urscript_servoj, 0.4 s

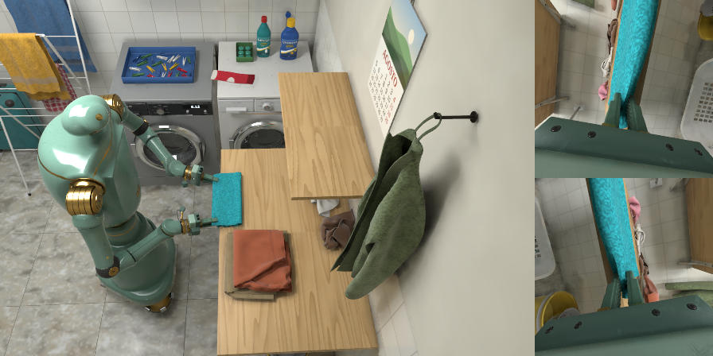R joints 6 25 -43 102 -53 -34 3, 484 -110 863, 95 26 -17, 17 5 98, 12. L joints 13 32 -54 102 -51 -43 14, 485 122 861, 95 -25 -17, -17 5 -98, 12. Torso joints 366. Base. Camera 615 -1070 2450, 6 60 -80, 100 -6 3
servoj([0.1005, 0.4370, -0.7591, 1.7764, -0.9236, -0.5956, 0.0440]) # right
rq_move(228) # right
servoj([0.2278, 0.5632, -0.9477, 1.7768, -0.8843, -0.7495, 0.2522]) # left
rq_move(227) # left
set_torso([0.366])
set_base([0.000, 0.000, 0.0000])

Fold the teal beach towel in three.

servoj([0.0971, 0.4328, -0.7576, 1.7692, -0.9391, -0.5909, 0.0535]) # right
rq_move(242) # right
servoj([0.2267, 0.5600, -0.9477, 1.7696, -0.8937, -0.7468, 0.2588]) # left
rq_move(241) # left
